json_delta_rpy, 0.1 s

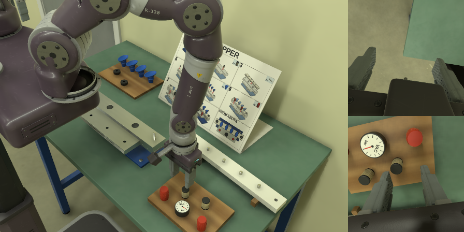R 228 -378 88, 0 0 -100, 0 100 0, 46. L 240 498 293, 0 0 -100, 0 -100 0, 94. Base. Camera -219 -786 838, 54 53 -65, 70 -71 0

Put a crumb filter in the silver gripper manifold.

{"right": {"position": {"x": -0.8, "y": -4.1, "z": -6.0}, "rotation": {"roll": 0.0, "pitch": 0.0, "yaw": 0.2}}, "left": {"position": {"x": -0.1, "y": -0.3, "z": 0.2}}}
